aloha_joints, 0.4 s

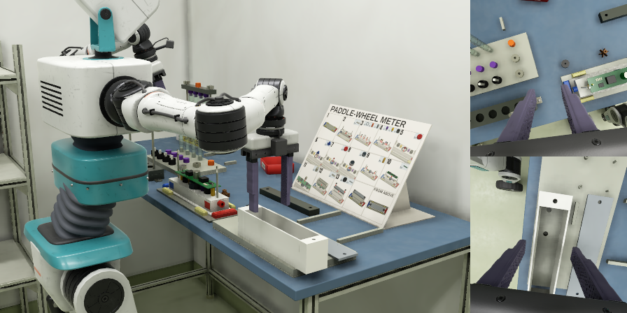R joints 112 90 -107 131 -87 94 -47, 309 -373 122, 0 0 -100, 100 -4 0, 78. L joints 103 72 -72 134 99 -97 53, 373 263 249, 33 -6 -94, -18 -98 0, 44. Torso joints 384. Base. Camera -457 -1385 550, 54 81 -24, 83 -55 -1
[1.799, 1.249, -1.257, 2.332, 1.723, -1.698, 0.923, 0.34, 1.949, 1.578, -1.861, 2.279, -1.516, 1.638, -0.828, 0.61, 0.384, 0.000, 0.000, 0.000]

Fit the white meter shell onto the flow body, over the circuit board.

[1.798, 1.249, -1.257, 2.331, 1.723, -1.698, 0.923, 0.34, 1.869, 1.668, -1.904, 2.212, -1.616, 1.558, -0.980, 0.61, 0.384, 0.000, 0.000, 0.000]
